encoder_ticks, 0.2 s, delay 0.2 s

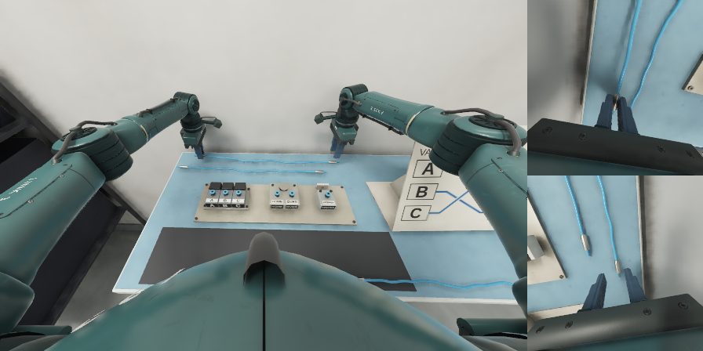R joints 84 25 -94 45 -92 82 -72, 624 -272 67, 0 -5 -100, 100 3 0, 32. L joints 78 17 -83 33 78 -83 105, 637 250 39, 0 5 -100, -100 1 0, 10. Torso joints 426. Base. Head 0 48. Camera 108 0 502, 67 0 -74, 0 -100 0
3002,2333,979,2555,1001,2986,1231,32,2936,2241,1101,2419,2938,1103,3248,10,426,0,0,2048,2049,2594

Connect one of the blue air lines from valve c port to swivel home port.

2980,2314,979,2494,1001,2967,1225,32,2936,2241,1102,2419,2939,1103,3248,0,426,0,0,2048,2049,2594
